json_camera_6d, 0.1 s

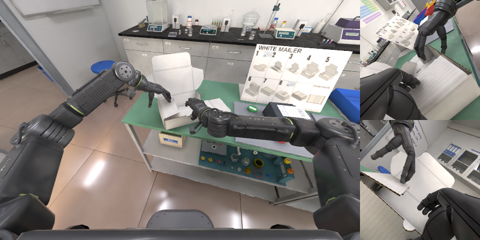R 47 -40 566, -20 20 96, -31 -94 13, 54, tips 13 6 104, 18 73 105, 3 73 105, -11 73 102, -24 75 92. L -97 -81 574, 8 65 76, -94 29 -15, 81, tips 13 10 103, 18 -88 105, 4 -90 105, -10 -90 102, -24 -88 86. Base. Head 0 48. Camera 1273, 0 -67 -75
{"right": {"position": [0.047, -0.040, 0.566], "rotation": [-0.929, 0.275, -0.247, -0.313, -0.941, 0.131], "gripper": 0.054, "thumb": [0.013, 0.006, 0.104], "index": [0.018, 0.073, 0.105], "middle": [0.003, 0.073, 0.105], "ring": [-0.011, 0.073, 0.102], "little": [-0.024, 0.075, 0.092]}, "left": {"position": [-0.097, -0.081, 0.574], "rotation": [0.321, 0.706, -0.632, -0.944, 0.293, -0.152], "gripper": 0.081, "thumb": [0.013, 0.010, 0.103], "index": [0.018, -0.088, 0.105], "middle": [0.004, -0.090, 0.105], "ring": [-0.010, -0.090, 0.102], "little": [-0.024, -0.088, 0.086]}, "base": [0.000, 0.000, 0.000], "head": [-0.001, 0.839]}

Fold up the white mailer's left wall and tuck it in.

{"right": {"position": [0.035, -0.042, 0.553], "rotation": [-0.937, 0.259, -0.234, -0.264, -0.965, -0.014], "gripper": 0.054, "thumb": [0.013, 0.006, 0.104], "index": [0.017, 0.072, 0.105], "middle": [0.003, 0.073, 0.105], "ring": [-0.011, 0.073, 0.102], "little": [-0.023, 0.075, 0.091]}, "left": {"position": [-0.097, -0.081, 0.575], "rotation": [0.320, 0.706, -0.632, -0.944, 0.291, -0.153], "gripper": 0.081, "thumb": [0.013, 0.011, 0.104], "index": [0.018, -0.089, 0.105], "middle": [0.004, -0.090, 0.105], "ring": [-0.010, -0.090, 0.102], "little": [-0.024, -0.088, 0.086]}, "base": [0.000, 0.000, 0.000], "head": [-0.003, 0.839]}
